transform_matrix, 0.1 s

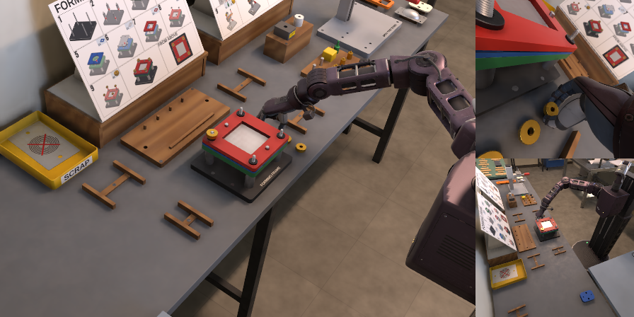R 601 -245 15, 0 0 -100, 93 37 0, 23, tips 13 21 105, 20 56 106, 5 57 105, -9 33 55, -18 33 50. Base. Camera 83 892 1080, 34 -64 -69, -82 -56 11
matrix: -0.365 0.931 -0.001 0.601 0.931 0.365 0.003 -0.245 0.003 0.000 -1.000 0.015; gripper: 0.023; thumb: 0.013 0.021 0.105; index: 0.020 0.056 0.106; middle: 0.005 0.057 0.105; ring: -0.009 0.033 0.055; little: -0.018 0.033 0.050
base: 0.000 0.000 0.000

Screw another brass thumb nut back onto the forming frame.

matrix: -0.365 0.931 -0.001 0.601 0.931 0.365 0.002 -0.245 0.003 0.000 -1.000 0.015; gripper: 0.008; thumb: 0.013 0.025 0.104; index: 0.019 0.054 0.105; middle: 0.005 0.056 0.104
base: 0.000 0.000 -0.001
